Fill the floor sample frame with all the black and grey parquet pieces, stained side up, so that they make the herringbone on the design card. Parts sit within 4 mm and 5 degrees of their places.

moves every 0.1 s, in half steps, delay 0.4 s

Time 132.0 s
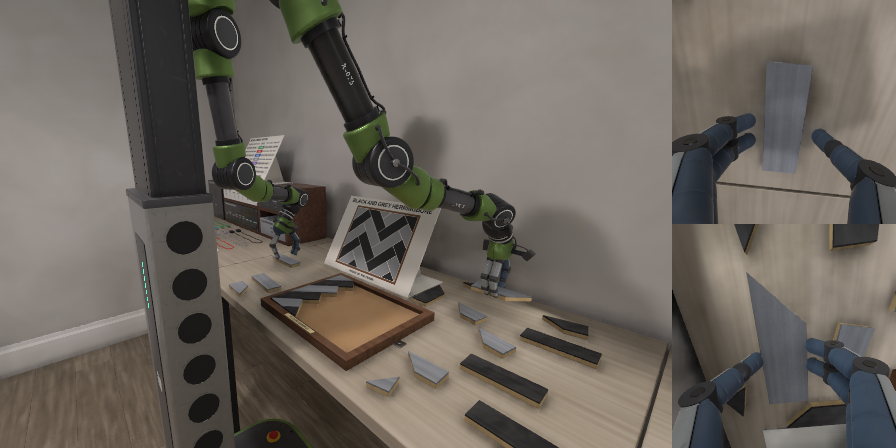C513 R611595458498600498424497435043t500470645i512530647m488530647e524507419 L447601561503600502424503435059t500539646i512462647m488462647e420516500

R463498486500458500500
R465500488500458500500
R463500488500458502500
R463500488500458502500
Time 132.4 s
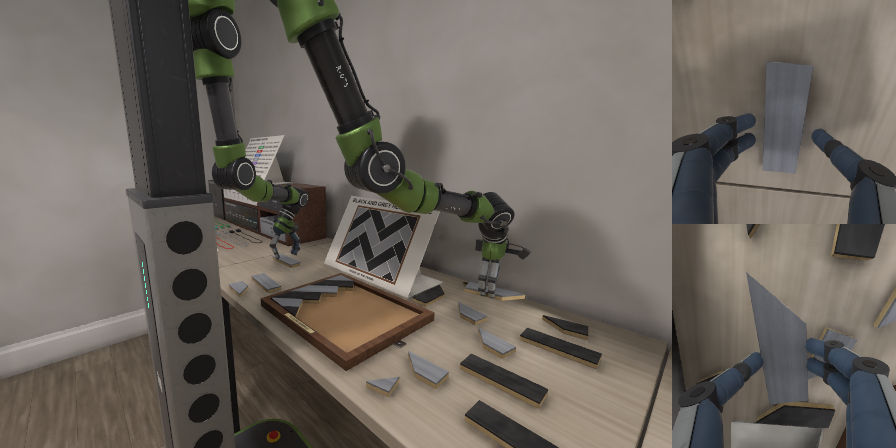C513 R606594456499600498441497420043t500470645i512530647m488530647e519509417 L447601561503600502424503435059t500539646i512462647m488462647e420516500

R463498488500458502500
R463500488500458500500
R465500488500458500500
R465498488500458500500
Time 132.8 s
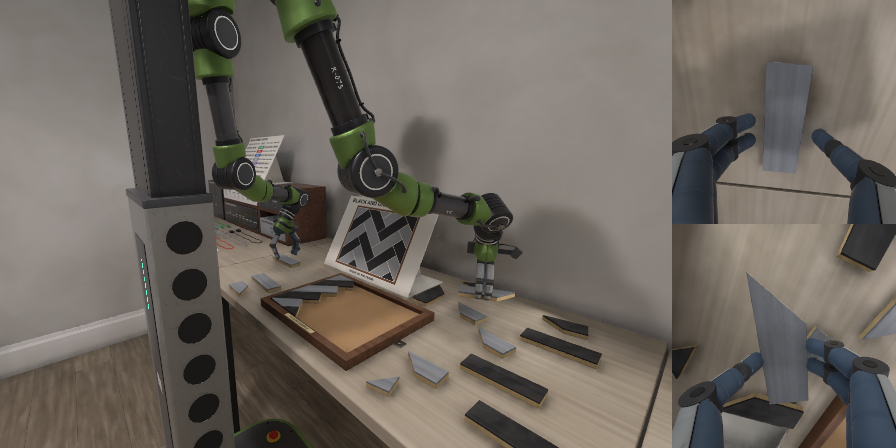C513 R600595454499600497464497407043t500470645i512530647m488530647e515511414 L447601561503600502424503435059t500539646i512462647m488462647e420516500

R463496488500458502500
R463498488500458502500
R463498488500458500500
R465500488500458500500
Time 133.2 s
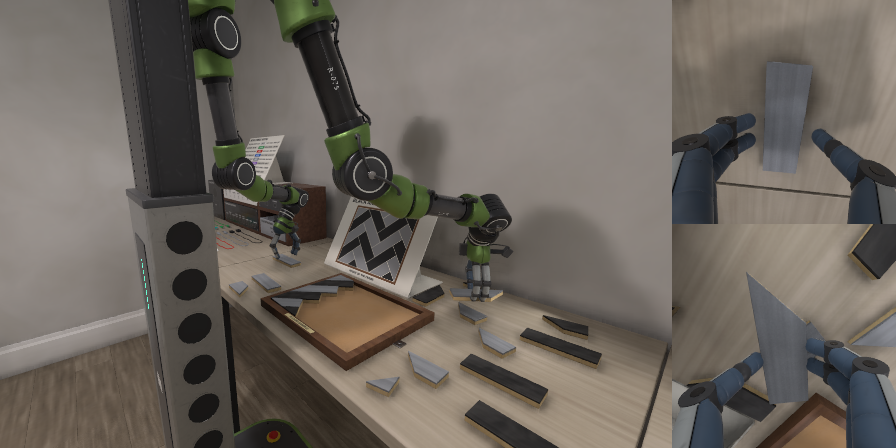C513 R593595452500600497492497400043t500470645i512530647m488530647e513512413 L447601561503600502424503435059t500539646i512462647m488462647e420516500

R463500488500458500500
R463498490500458502500
R463498490500458502500
R463498492500458502500
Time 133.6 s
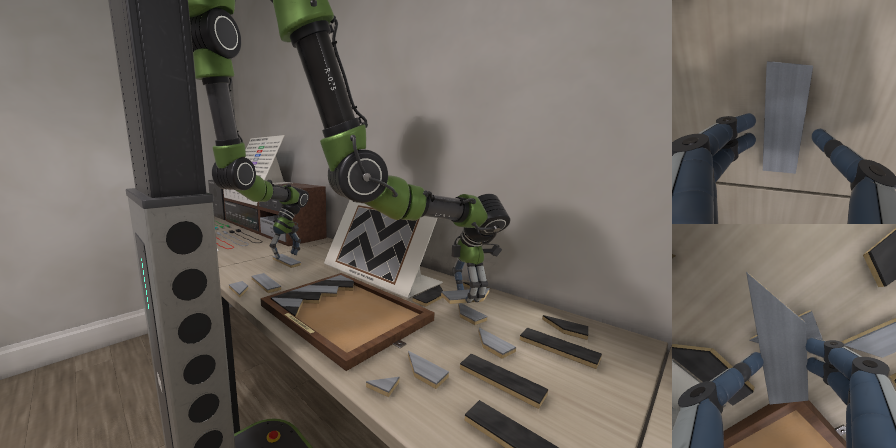C513 R587595450501600497518497402043t500470645i512530647m488530647e510513412 L447601561503600502424503435059t500539646i512462647m488462647e420516500

R465500492500458500500
R463500492500458500500
R463500492500458500500
R463498492500458500500
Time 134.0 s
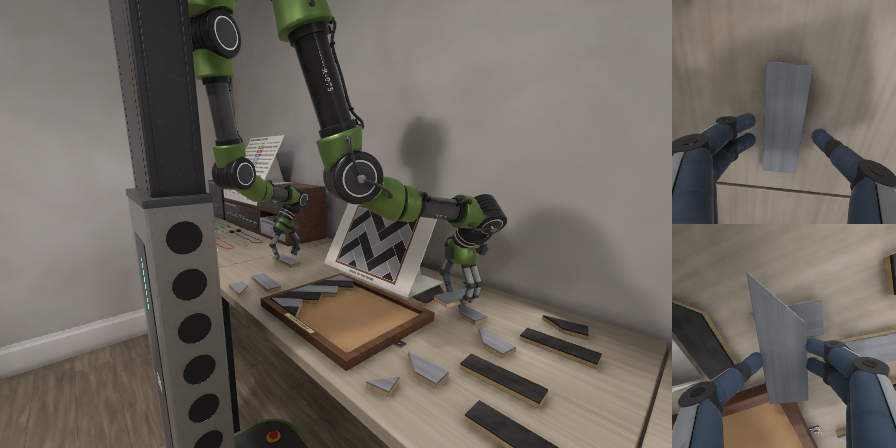C513 R581595448501600497543497410043t500470645i512530647m488530647e508514411 L447601561503600502424503435059t500539646i512462647m488462647e420516500

R464498494500458500500
R464498494500458500500
R463498492500458502500
R463498492500458502500
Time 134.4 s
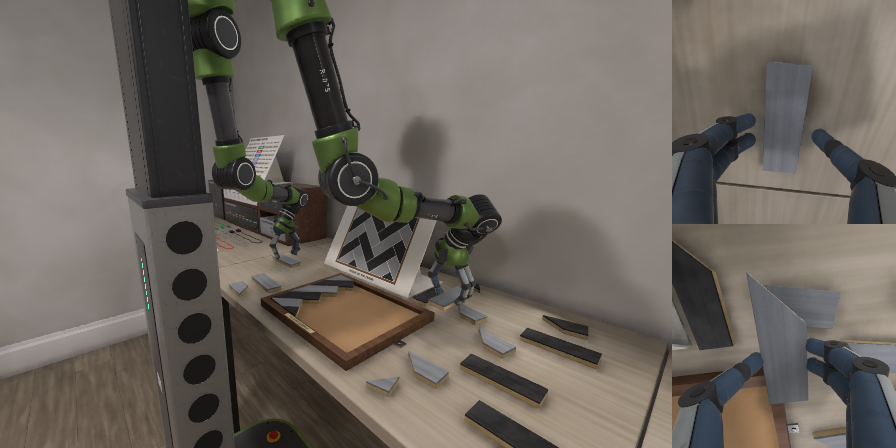C513 R575595447502600498563497422043t500470645i512530647m488530647e505514411 L447601561503600502424503435059t500539646i512462647m488462647e420516500

R465496492500458500500
R465498492500458498500
R465498492500458496500
R463500490500458494500
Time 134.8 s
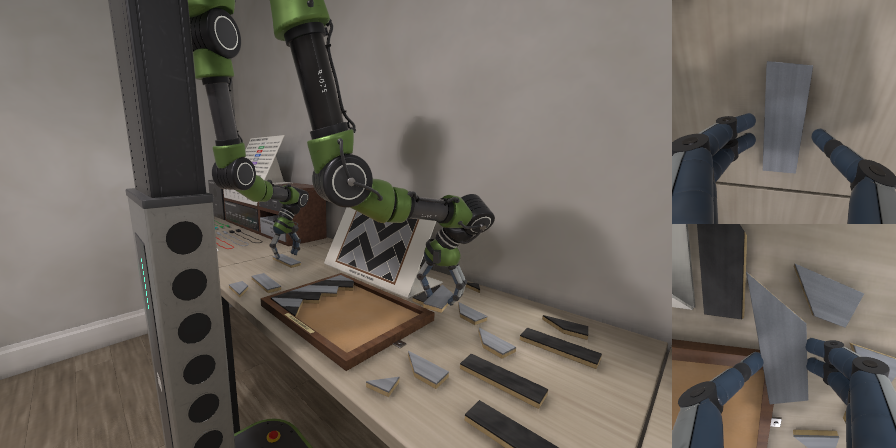C513 R569595446503600499581497441043t500470645i512530647m488530647e502515410 L447601561503600502424503435059t500539646i512462647m488462647e420516500

R463500492502458492500
R461500492501458490500
R464500494503458490500
R462500494501458490500
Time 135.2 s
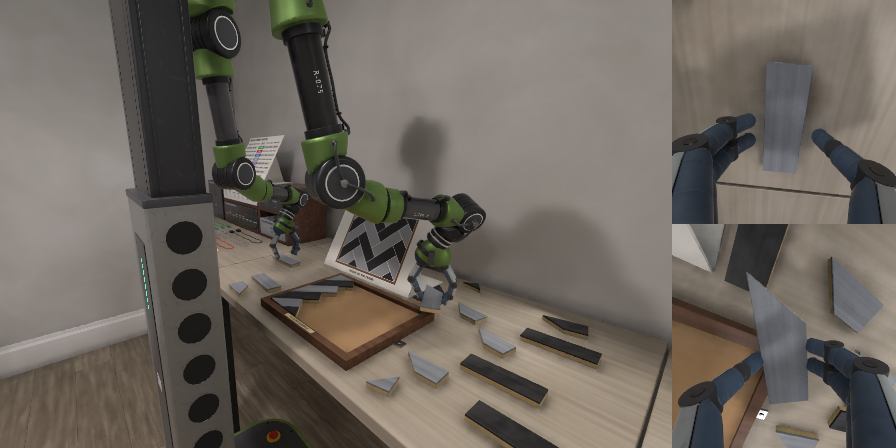C513 R562594445504600500594496467043t500470645i512530647m488530647e499516410 L447601561503600502424503435059t500539646i512462647m488462647e420516500

R464500494501458490500
R464500494501458490500
R466500494502462492500
R476500495500474494500
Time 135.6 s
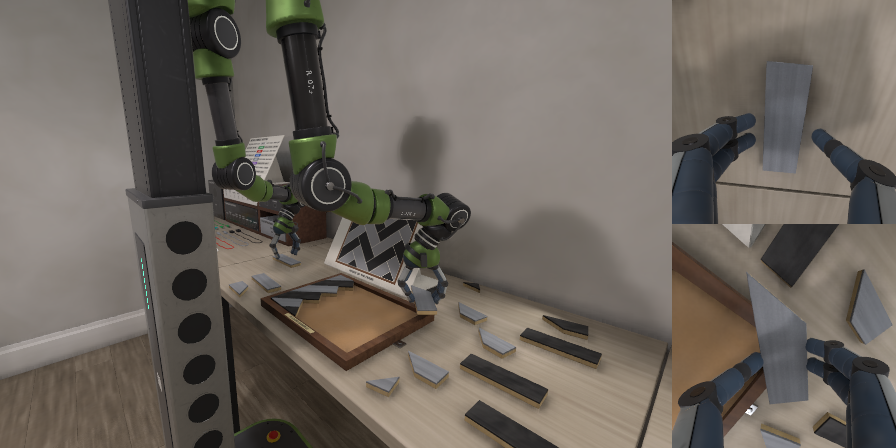C513 R557595444509600503599491489043t500470645i512530647m488530647e492517408 L447601561503600502424503435059t500539646i512462647m488462647e420516500

hold
hold
hold
hold
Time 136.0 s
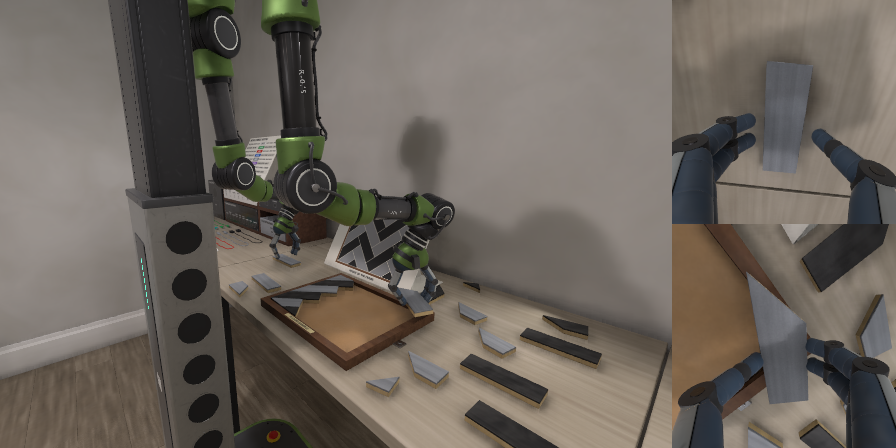C513 R550595443515599507597484517043t500470645i512530647m488530647e485517405 L447601561503600502424503435059t500539646i512462647m488462647e420516500

hold
R486498497500484498500
R472498496500470494500
R464498494500460494500
